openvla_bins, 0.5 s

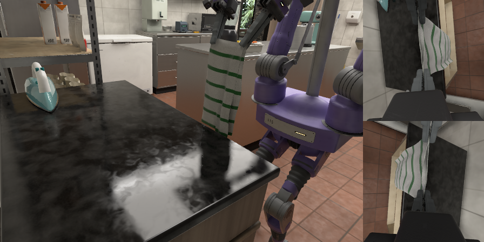R 107 -256 737, -28 95 -11, -68 -28 -68, 3. L 179 -218 648, -58 77 27, 68 27 68, 3. Camera 1140, 4 -91 -42

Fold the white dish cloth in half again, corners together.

127 136 130 128 129 127 13 127 137 130 128 128 128 12
